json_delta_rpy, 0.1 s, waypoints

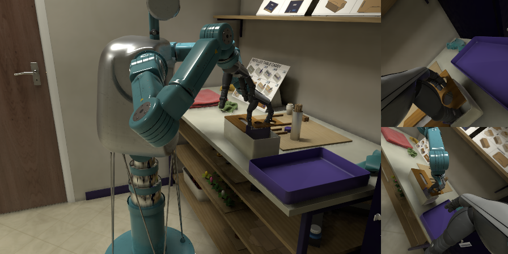R 338 -314 1123, 0 0 -100, 77 64 -1, 96, tips 15 -12 123, 21 106 124, 4 106 125. L 468 -99 981, 0 0 -100, -96 -27 0, 59, tips 15 -9 125, 22 -83 126, 4 -83 125. Base. Camera 187 -1226 1375, 1 94 -34, 100 -2 0

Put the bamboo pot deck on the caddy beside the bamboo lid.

{"right": {"position": {"x": 0.0, "y": -0.1, "z": -0.1}, "thumb": {"thumb_x": 0.0, "thumb_y": 0.1, "thumb_z": 0.0}, "index": {"index_x": 0.1, "index_y": -0.1, "index_z": 0.0}, "middle": {"middle_x": 0.0, "middle_y": -0.1, "middle_z": 0.0}}, "left": {"position": {"x": 2.0, "y": 2.1, "z": -24.0}, "grip": 0.46, "thumb": {"thumb_x": 1.1, "thumb_y": -20.6, "thumb_z": -2.0}, "index": {"index_x": -0.5, "index_y": 13.6, "index_z": -1.1}, "middle": {"middle_x": 0.1, "middle_y": 7.3, "middle_z": -1.0}}, "base": {"forward": -0.3, "left": 0.2, "turn_left": 0.0}}
